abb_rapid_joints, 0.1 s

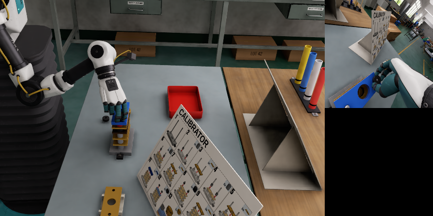R joints 18 14 105 -21 -106 58, 445 -392 964, 0 0 -100, 36 -93 0, 16, tips 18 29 124, 24 63 125, 2 58 124, -10 41 57, -22 41 52. Torso joints 400. Base. Camera 498 -1347 1683, 8 81 -58, 100 -8 3
MoveAbsJ [17.6,13.6,105.5,-21.3,-105.8,57.6], vmax, fine, tool0;
g_MoveTo 16.4;
Set_thumb [18.4,28.9,123.6];
Set_index [24.1,62.6,125.1];
Set_middle [1.7,58.1,123.9];
Set_ring [-9.8,40.6,57.2];
Set_little [-21.5,41.1,52.0];
Set_torso [400.3];
Set_base [0.0,0.0,0.0];

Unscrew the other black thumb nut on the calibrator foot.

MoveAbsJ [14.6,16.9,109.6,-14.2,-102.4,51.6], vmax, fine, tool0;
g_MoveTo 0.6;
Set_thumb [18.5,66.2,105.7];
Set_index [20.6,42.2,116.9];
Set_middle [4.9,41.3,114.7];
Set_ring [-10.0,40.7,57.1];
Set_little [-21.3,41.6,51.5];
